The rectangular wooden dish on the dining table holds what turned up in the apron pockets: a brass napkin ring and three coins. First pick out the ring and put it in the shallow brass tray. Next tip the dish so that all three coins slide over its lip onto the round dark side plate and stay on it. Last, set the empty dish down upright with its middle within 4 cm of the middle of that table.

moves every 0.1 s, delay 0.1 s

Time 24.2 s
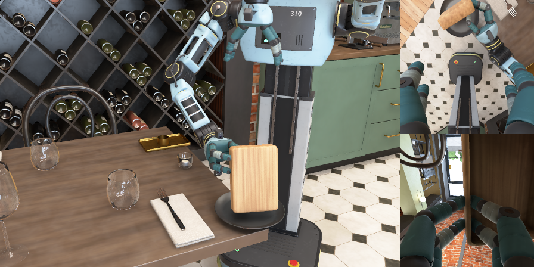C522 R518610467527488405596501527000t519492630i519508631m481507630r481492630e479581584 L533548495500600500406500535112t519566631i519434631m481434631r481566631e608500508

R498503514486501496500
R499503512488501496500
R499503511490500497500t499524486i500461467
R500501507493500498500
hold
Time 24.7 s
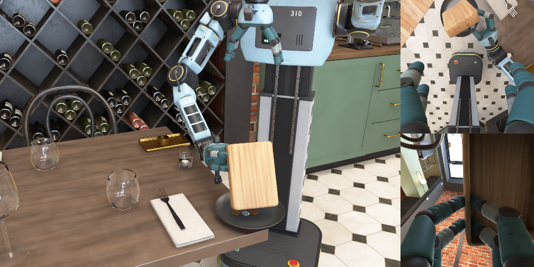C522 R517611471526473407596501527000t518492630i519507630m481507630r481492630e482583583 L533548495500600500406500535112t519566631i519434631m481434631r481566631e608500508

hold
R501499501
hold
R501497501
R500487501500500502500
R498475502501501505500
R494466505502502511500
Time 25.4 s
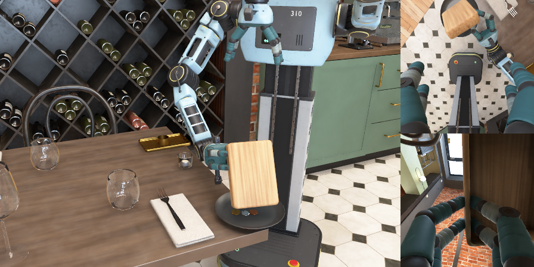C522 R517609471526472407596503526000t518492630i519507630m481507630r481492630e480582585 L533548494500600500406500535112t519566631i519434631m481434631r481566631e608500508

R492463510503502517500
R489465514504501520500e474489529
R488469516505500522500
R485474517506499522500
R484478518507498522500
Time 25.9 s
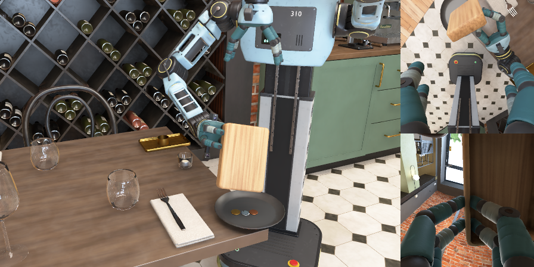C522 R512594476529487405593528525000t518492630i519507630m481507630r481492630e469577598 L533548495500600500406500535112t519566631i519434631m481434631r481566631e608500508

R482481519508497521500
R481483519509496521500e502503532
R479486519509495520500e507507530
R477489520509495520500e498497523
R476491519510494520500
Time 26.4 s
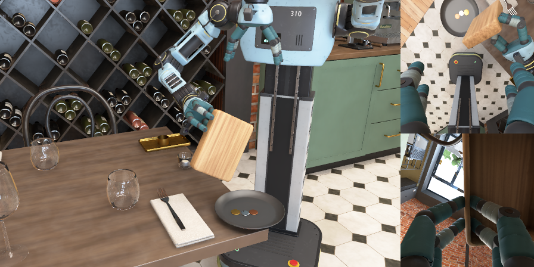C522 R501588485536514408575554537000t518492630i519507630m481507630r481492630e467576612 L533548495500600500406500535112t519566631i519434631m481434631r481566631e608500508

R474494517511493520500
R473496515511493519500
R473498515511492518500t501523486i500460466m500463469
R473500515511491518500
R473501514511490518500
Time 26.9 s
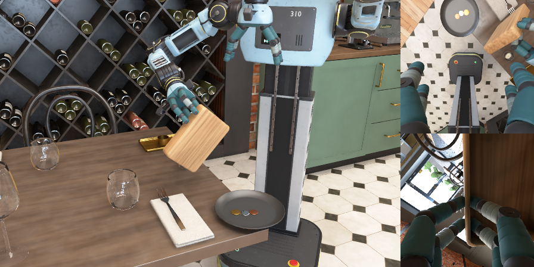C522 R490587492538537415554565553000t519492630i519507630m481507630r481492630e457562615 L533548495500600500406500535112t519566631i519434631m481434631r481566631e608500508

R473503514511489518500
R473505513511489517500
R474506512511488517500
R474507511511488517500
R474507509510487517500
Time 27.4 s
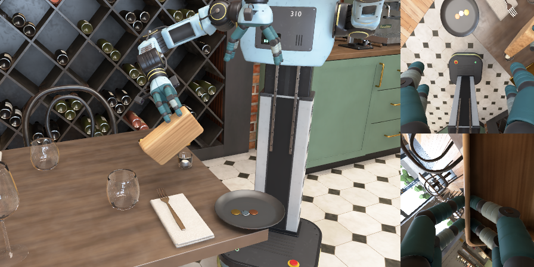C522 R478591498538561430525566571000t519492630i519507630m481507630r481492630e454555613 L533548495500600500406500535112t519566631i519434631m481434631r481566631e608500508

R474508508510487517500
R475509507510487516500
R475510507510486516500
R476511507509486516500
R476512506509485517500
